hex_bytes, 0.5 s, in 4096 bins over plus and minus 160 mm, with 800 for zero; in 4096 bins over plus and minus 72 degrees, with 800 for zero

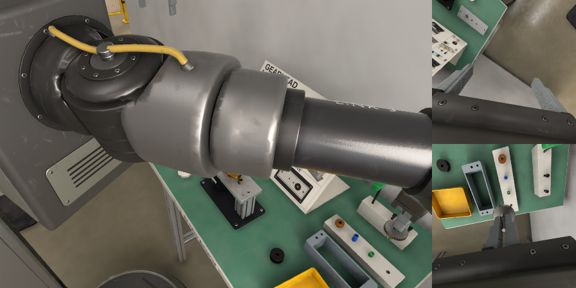R 380 527 331, -1 100 0, 84 0 54, 7. L -178 298 928, 0 100 0, -83 0 55, 110. Base. Camera 1554, 0 68 73, 100 0 0

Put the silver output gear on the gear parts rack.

6888C39C1800800800FFF800800800800800800000800800800
